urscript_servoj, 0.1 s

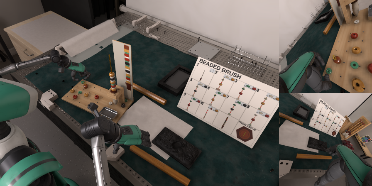R joints 96 92 -43 141 -95 102 -114, 382 -311 1033, 0 0 -100, 92 -38 0, 96, tips 15 -12 123, 21 106 124, 4 106 125, -13 107 122, -28 104 102. L joints 78 70 -63 98 85 -56 -6, 588 307 837, 0 0 -100, -87 50 0, 18, tips 16 -24 107, 17 -70 107, 6 -44 74, -10 -40 66, -21 -39 60. Torso joints 156. Base. Camera 116 -598 1706, 52 47 -72, 66 -75 -1
servoj([1.6809, 1.6056, -0.7548, 2.4543, -1.6555, 1.7756, -1.9827]) # right
rq_move(0) # right
set_thumb([0.015, -0.012, 0.123]) # right
set_index([0.021, 0.106, 0.124]) # right
set_middle([0.004, 0.106, 0.125]) # right
set_ring([-0.013, 0.107, 0.122]) # right
set_little([-0.028, 0.104, 0.102]) # right
servoj([1.3530, 1.2196, -1.1004, 1.7031, 1.4810, -0.9828, -0.0972]) # left
rq_move(208) # left
set_thumb([0.016, -0.024, 0.107]) # left
set_index([0.017, -0.070, 0.107]) # left
set_middle([0.006, -0.044, 0.074]) # left
set_ring([-0.010, -0.040, 0.066]) # left
set_little([-0.021, -0.039, 0.060]) # left
set_torso([0.156])
set_base([0.000, 0.000, 0.0000])

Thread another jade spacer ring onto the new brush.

servoj([1.3510, 1.2174, -1.1014, 1.7017, 1.4792, -0.9803, -0.0963]) # left
rq_move(207) # left
set_thumb([0.017, -0.023, 0.106]) # left
set_middle([0.006, -0.044, 0.075]) # left
set_ring([-0.010, -0.040, 0.067]) # left
set_little([-0.021, -0.038, 0.060]) # left
set_base([0.000, 0.000, 0.0002])
